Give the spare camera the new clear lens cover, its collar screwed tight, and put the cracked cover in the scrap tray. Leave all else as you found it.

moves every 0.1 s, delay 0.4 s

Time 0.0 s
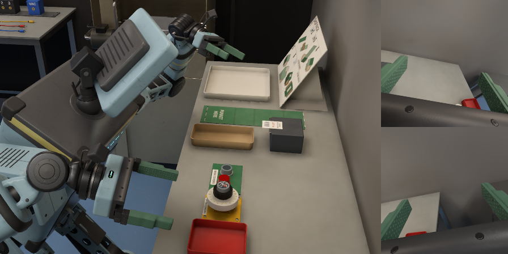C531 R492631404596527497496506400110e375649378 L534636577577524441449466421110e478689646

hold
Le504502497
Le510506493
Le514508489
L500500500e515509488
L500500501e516509486
Le517508485
Le518507484
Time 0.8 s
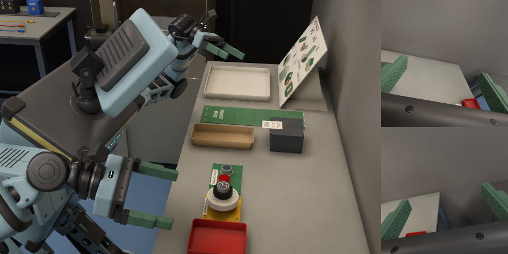C531 R492631404596527497496506400110e375649378 L534636577577523440449466421110e480690645

L500501500500500500466e518507482
L500505493509502497500e512500490
L499510483521506493500e502488503
L498515475532510490500e496477512
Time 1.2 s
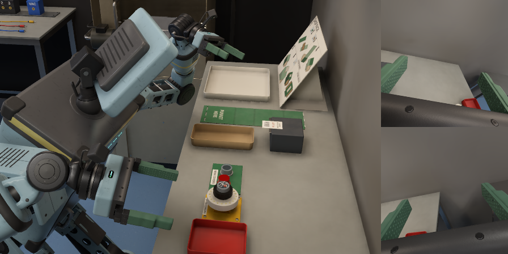C531 R492631404596527497496506400110e375649378 L534636577577523440449466421110e487694638

L498518470538514488500e495467514
L498518470538516488500e495463514
L498517473535517489500
L498517474533518490500
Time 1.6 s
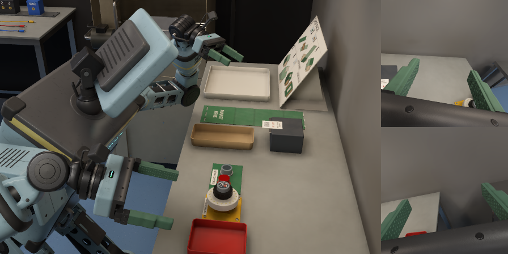C531 R492631404596527497495506400110e375649378 L534639572575531442442487419076e492693635

L498518470534522490500
L497520467537526490500
L497520466537528491500
L497519466537531492500
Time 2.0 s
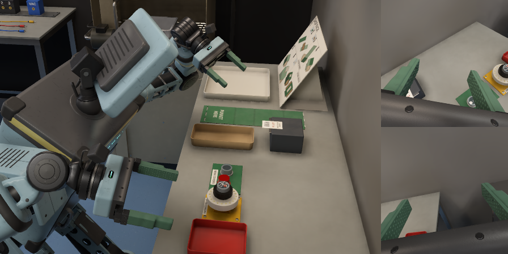C531 R492631404596527497495506400110e375649378 L533646559569549447428540443076e491679640

L496519466535533492500e525487464
L496520466533535493500e521488464
L497520467531536495500e519491463
L497519467530538496500
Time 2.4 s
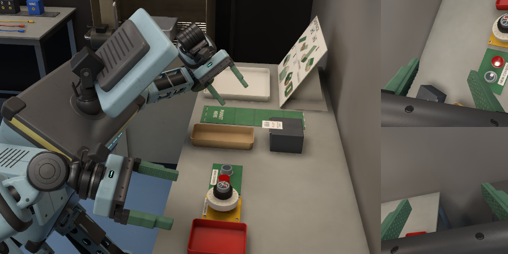C531 R492631404596527497495506400110e375649378 L532655545558568455426567505076e505673626

L496519467528540497500
L496520468526541499500
L496521468524542500500
L496521469522543502500
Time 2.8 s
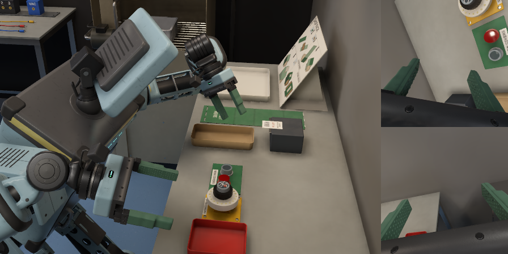C531 R492631404596527497495506400110e375649378 L530664530544583466455553571076e515669609

L496523470520544504500
L496524471518545505500e503491472
L496526474515545506500e500478484
Re499500500 L496526478512543507500e498473487
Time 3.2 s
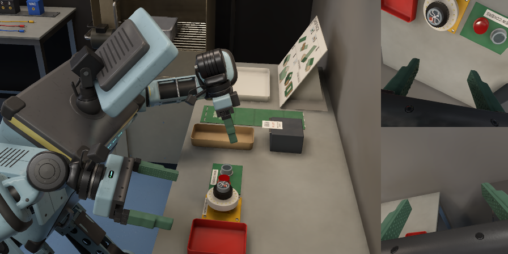C531 R492631404596527497495506400110e375649378 L528673516527594479512519598076e521666592

Re500501500 L497526485509538507500e498477490
Re501501500 L498522492506530507500e498484494
L499511497503516504500e499492496
Re500499500 Le500497500
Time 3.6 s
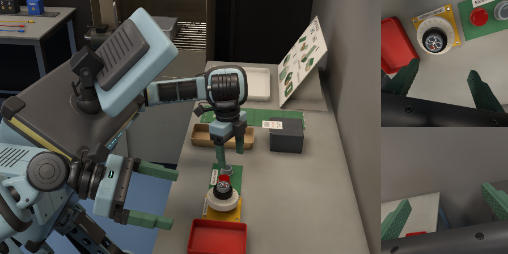C531 R492631404596526497495506400110e375649378 L526684503509599493571498570076e522662580

hold
hold
hold
L499502500500501500494
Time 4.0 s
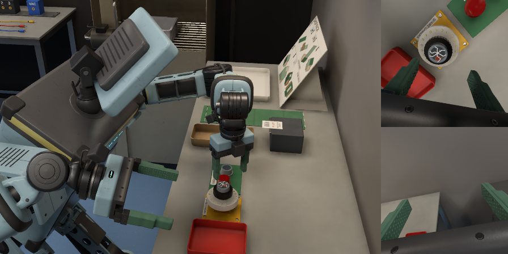C531 R492631404596526497495506400110e375649378 L525691500500600501591500540076e521655576

L493509501500507500500
L488517501500512500500
L490521501500513500500
L495523500499512500500
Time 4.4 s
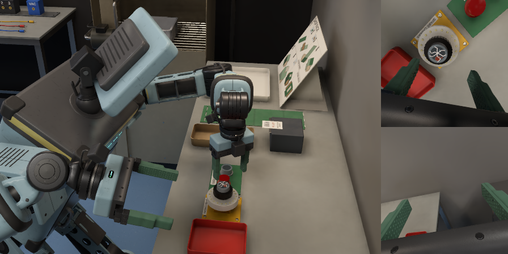C531 R492631404596527497496506400110e375649378 L525691500500600500591500541076e521654576

L499523500500507500500
L500520500500502500500
L500516500
L500512501
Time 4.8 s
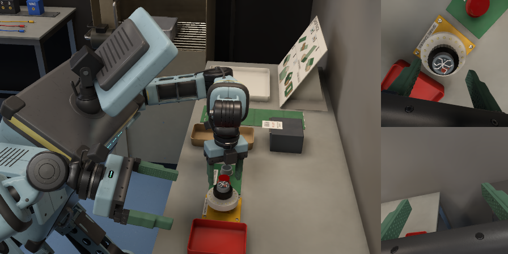C531 R492631404596526497496506400110e375649378 L521699501500600500597500525070e522658577

L500507500
hold
hold
L500500500500500500460
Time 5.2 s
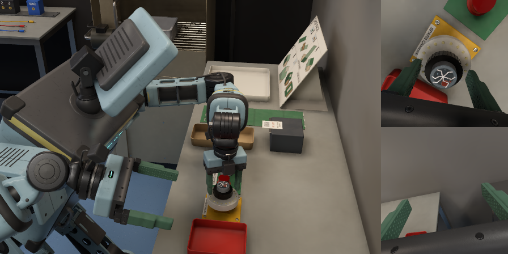C531 R492631404596526497496506400110e375649378 L521707501500600500598500521070e522663578

L500500500500500500460
L500500500500500500460
L501500501500500500460
L501500501500500500490
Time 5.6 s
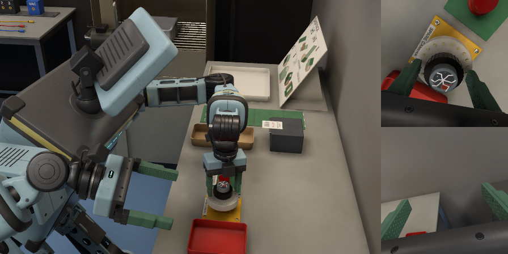C531 R492631404596526497496506400110e375649378 L521708501500600500598500521069e522664578

L501500501500500500490
L501500501500500500490
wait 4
L501500500501476500500
L501499500501451500500e500495499
L501499500500442500500
L501499500501442500500
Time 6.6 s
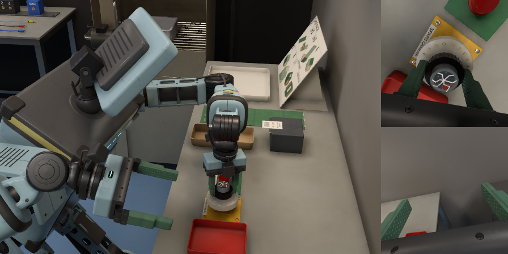C531 R492631404596526497496506400110e375649378 L521708501500600500598500521053e522664578

L501499500501442500500
L501499500501441500500e499492502
L501499500501442500500
L501499500501442500500
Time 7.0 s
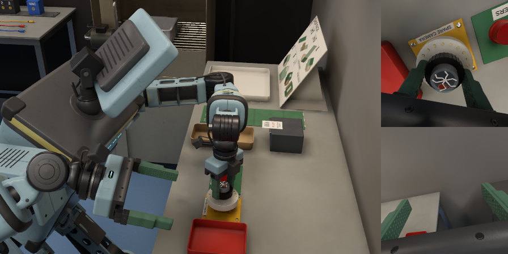C531 R492631404596527497496506400110e375649378 L521708501500600500563500578053e522663578

L501499500501441500500
L501498500501443501500
L501498500501442501500e500494499
L501498500501442501500
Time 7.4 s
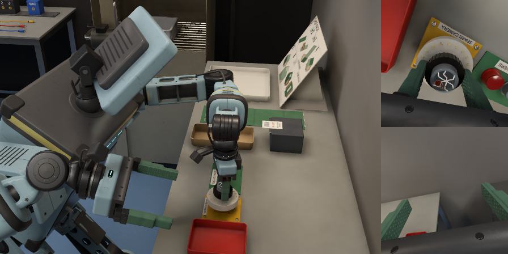C531 R492631404596526497496506400110e375649378 L521708501500600499480501598053e522661579

L501498500501442501500
L501498500501442501500
L501498500500442501500e499491500
L501498500500442501500
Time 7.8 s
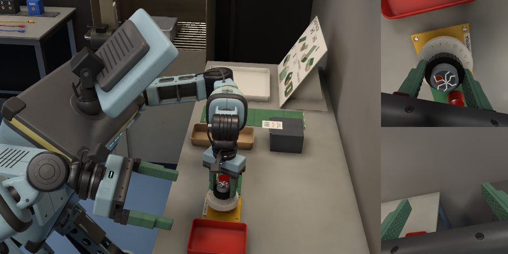C531 R492632404596527497496506400110e375649378 L521708501501600499412501547053e522660579

L501497500500442501500
L501497500500442501500
L501497500499442501500
L501497500499442501500e498490502
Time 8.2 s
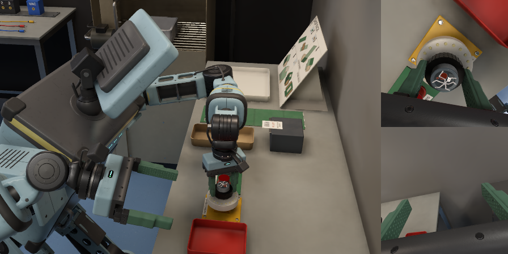C531 R492631404596526497496506400110e375649378 L521708501501600500408501462053e522657579

L501497500499442500500
L501497500500442500500
L501497500500442500500
L501496500500442500500
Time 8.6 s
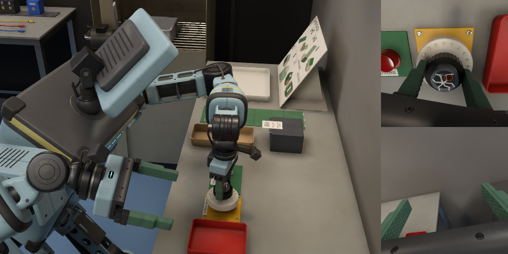C531 R492631404596527497496506400110e375649378 L521708501500600500470501405053e521656579

L501496500500442500500
L501496500500446500500
L501496500500467500500
L501496500500488500500
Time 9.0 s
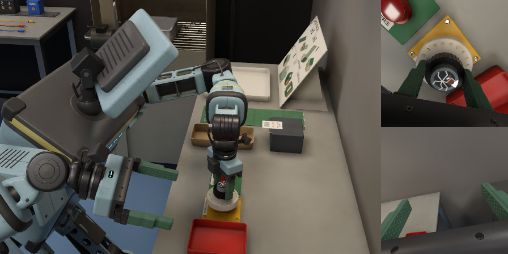C531 R492631404596526497496506400110e375649378 L521708501500600500555500416053e521652579

hold
hold
L501496500500500500510
hold
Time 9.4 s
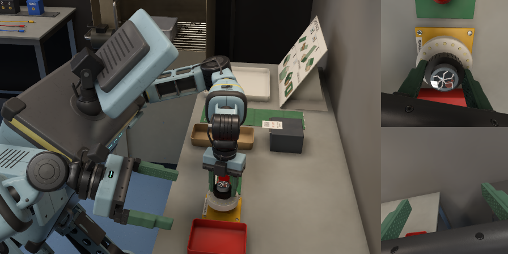C531 R492631404596526497496506400110e375649378 L521708501500600500593500464053e520650579

hold
hold
L500500499500505500500
L500501500500525500500e500499499
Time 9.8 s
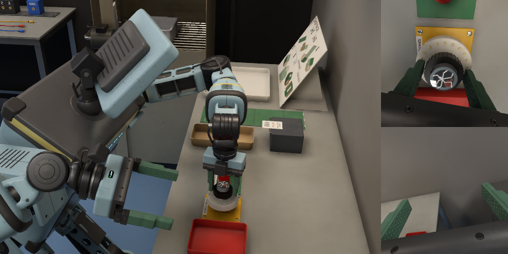C531 R492631404596526497496506400110e375649378 L521707501501600500594499465063e520650579

L500501501500547500500
L500500501500556500500
L500501500500558500500
L500501500500558500500
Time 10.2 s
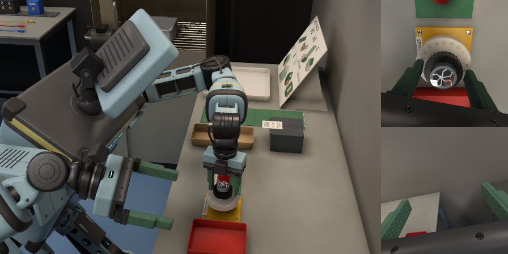C531 R492631404596527497496506400110e375649378 L521707501500600500591500457063e520650579

L500500500499559500500
L500500500499559499500e501505500
L500500500499559499500
L500501500500558500500
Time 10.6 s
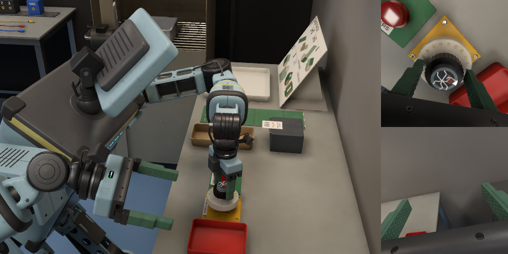C531 R492631404596527497496506400110e375649378 L521707501500600500529500404063e521652579

L500501500500558500500e502505499
L499500500500558500500
L499500500499558500500
L500500500499558500500e501502500
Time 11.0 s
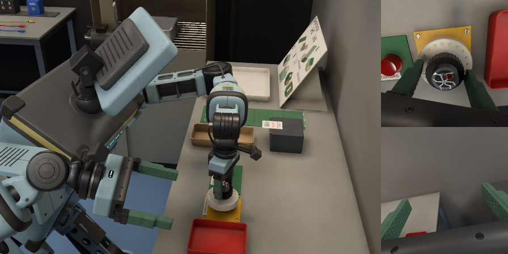C531 R492631404596526497496506400110e375649378 L521707501500600500443500418063e521655579

L501501500500559499500
L500500500500558499500
L500500500499558500500
L500501500499558500500
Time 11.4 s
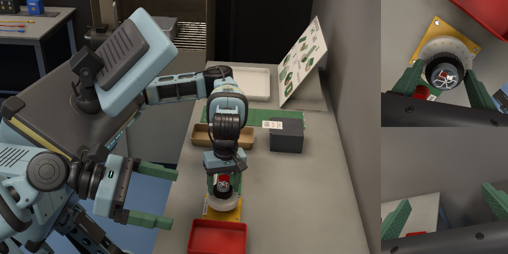C531 R492631404596526497496506400110e375649378 L521707501500600500400499492063e522658579

L500501500500558500500e500501500
L500500500500558500500
L500500500500558500500
L500501500500558500500
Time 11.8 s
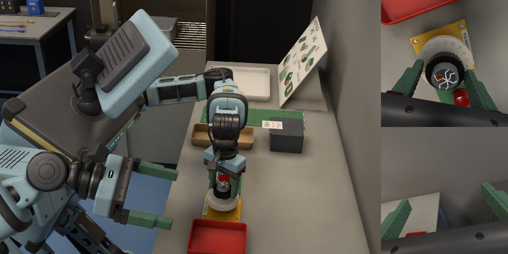C531 R492631404596526497496506400110e375649378 L521707501500600499431500573063e522660579

L500500500499558500500
L500500500499559500500
L500500500500559499500e500500499
L500501500500558499500
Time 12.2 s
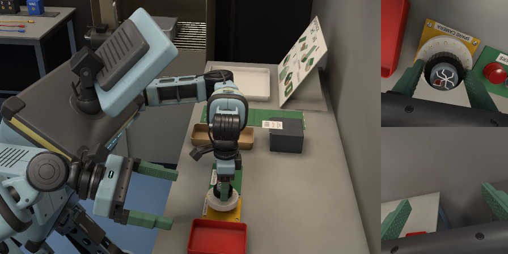C531 R492631404596527497496506400110e375649378 L521708501500600500513500599063e522661578

L500500500500554500460
L500500500500533500460
L500500500500512500460
L501500500500502500460
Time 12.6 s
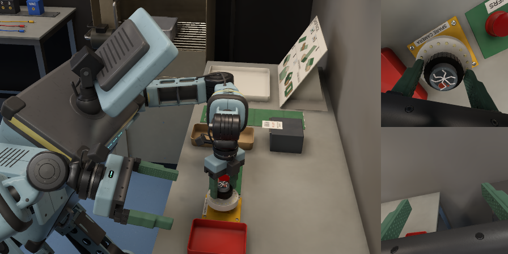C531 R492631404596526497496506400110e375649378 L521708501500600500586500552063e522663578

L501500500500495500490
L501500500500474500490
L501500500500453500490
L501500500501443500500e500494500
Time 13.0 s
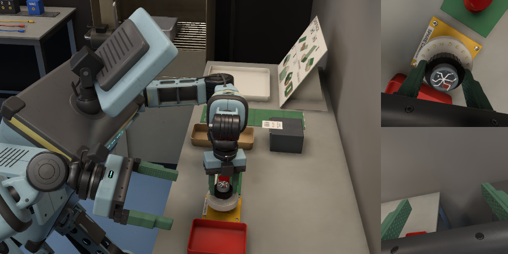C531 R492631404596526497496506400110e375649378 L521708501500600500599500512053e522664578

L501500500501441500500
L501499500501440500500
L501499500501441500500
L501499500501441500500
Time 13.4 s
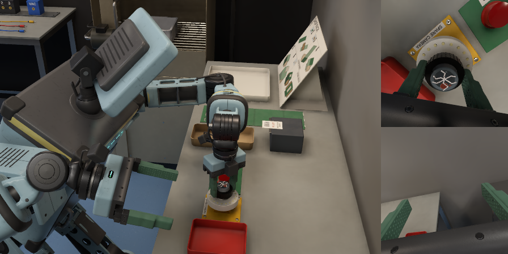C531 R492631404596526497496506400110e375649378 L521708501500600500583500556053e522664578

L501499500501441500500e499492500
L501499500501441500500
L501499500501441501500
L501499500501441501500
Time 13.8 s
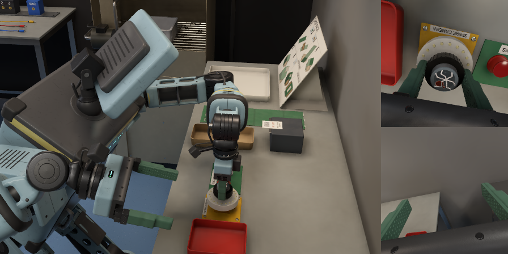C531 R492631404596526497496506400110e375649378 L521708501500600499507501600053e522662578

L501499500501441501500
L501499500501441501500e499491500
L501498500501442502500
L501498500501442502500
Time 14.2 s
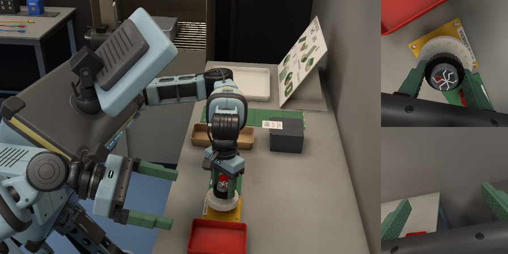C531 R492631404596526497496506400110e375649378 L521708501501600499427501568053e522660579

L501498500500441501500
L501498500500440501500
Re500501500 L501498500500441501500e499492501
L501498500499441501500
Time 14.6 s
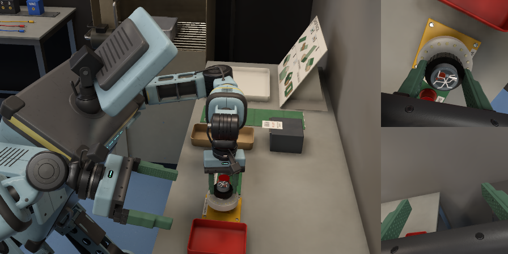C531 R492631404596526497496506400110e375649378 L521708501501600500401501487053e522658579

L501498500499441500500
L501498500500441500500
L501497500500441500500
L501497500500441500500e498490501
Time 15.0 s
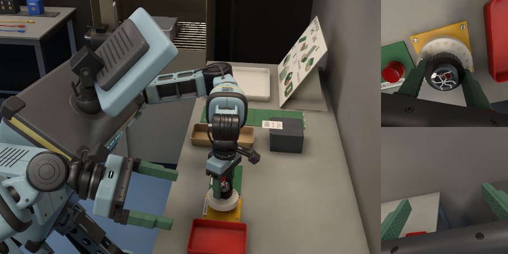C531 R492631404596527497496506400110e375649378 L521707501500600501448501415053e521656578

L501497500500441500500
L501497500500441500500
L501497500500445500500
L501497500500466500500
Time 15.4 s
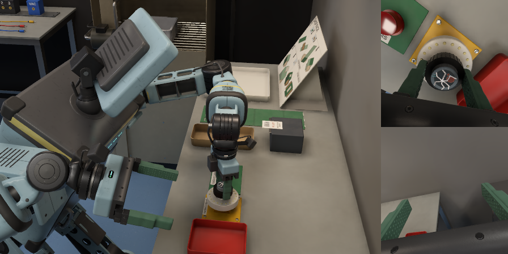C531 R492631404596527497496506400110e375649378 L521707501500600500534500406053e521654579

L501497500500488500500
hold
hold
L501497500500500500511
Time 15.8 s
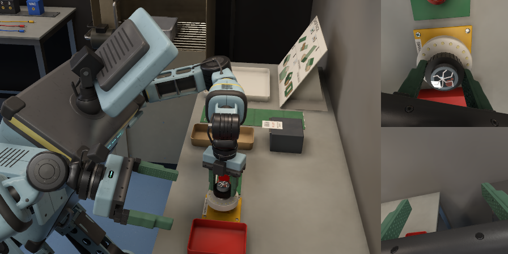C531 R492631404596526497496506400110e375649378 L521707501500600500592500460053e520650579

hold
hold
hold
L500500500500504500500
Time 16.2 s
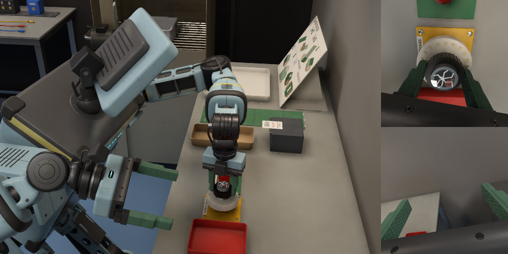C531 R492631404596527497496506400110e375649378 L521707501500600500594500465053e520650579

L500500500500525500500e500500499
L500501500500547500500
L500500500500556500500
L500500500500558500500
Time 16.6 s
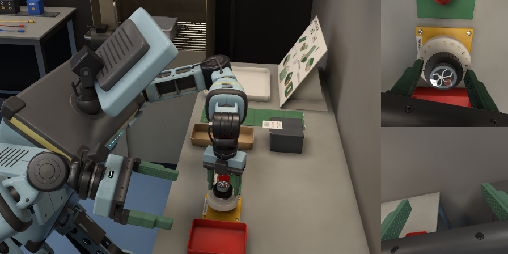C531 R492631404596527497496506400110e375649378 L521707501500600500593500464064e520650579

L500501500499558500500
L500501500499558500500e501506501
L500500501500558499500
L500500500500559499500
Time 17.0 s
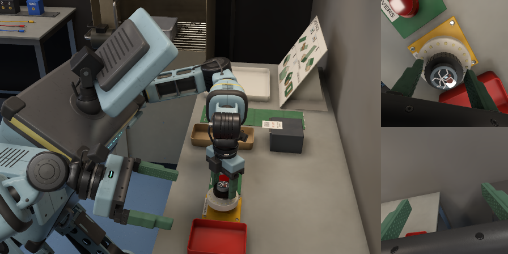C531 R492631404596527497496506400110e375649378 L521707501500600500549500413064e521652579

L500501499500558500500e501505498
L500500500500558500500
L500500500499559500500
L500501500499558500500
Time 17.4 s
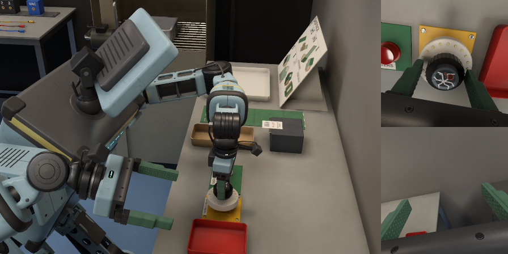C531 R492631404596527497496506400110e375649378 L521707501500600500463500407064e521655579

L500501500499558500500e501502500
L500500500500558499500
L500499500500558499500
L500500500500558500500
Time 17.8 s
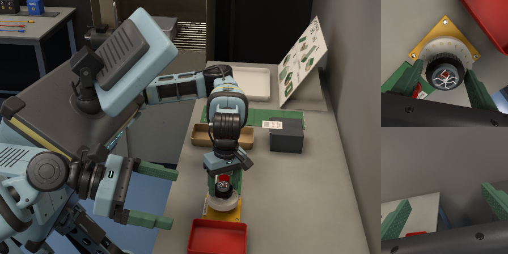C531 R492631404596526497496506400110e375649378 L521707501500600500404500471064e522657579

L500501500500558500500
L500501500499558500500e500502501
L500500500499559500500
L500500500500558500500
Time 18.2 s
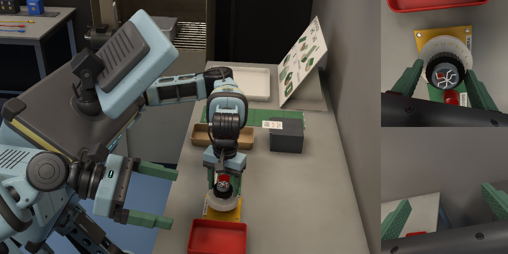C531 R492631404596526497496506400110e375649378 L521707501500600500417500556064e522659578

L499501500500558500500
L500500500500559500500
L500500501500558499500e500500501
L500501500500558500500
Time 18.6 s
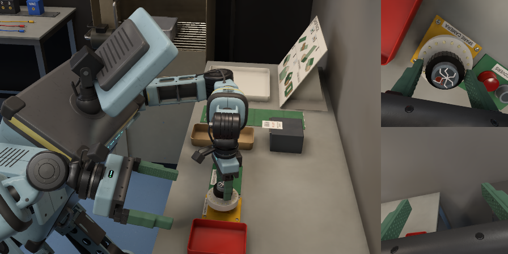C531 R492631404596526497496506400110e375649378 L521707501500600499491501600064e522661579

L500500500500558500500
L500500500499554500460
L500501500500534500460
L500500500500512500460
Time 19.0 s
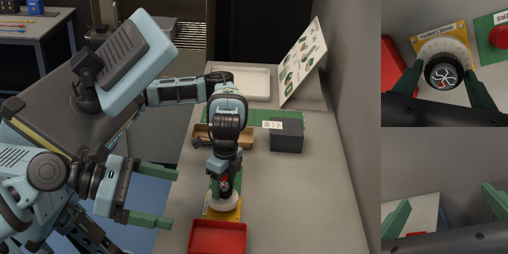C531 R492631404596527497496506400110e375649378 L521707501500600500572500569064e522662578

L501500500500501500490
L501500500500495499490
L501500500500475499490
L501500500500453500500e500496500
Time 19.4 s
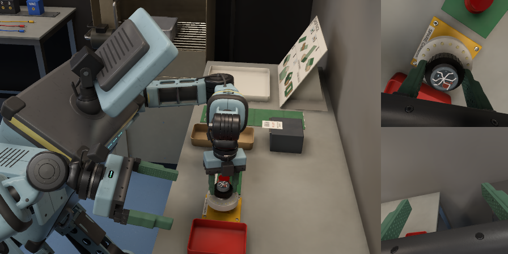C531 R492631404596526497496506400110e375649378 L521707501500600500599500513054e522664578

L501499500501443500500
L501499500501442500500
L501499500501441500500
L501499500501441500500e499492500
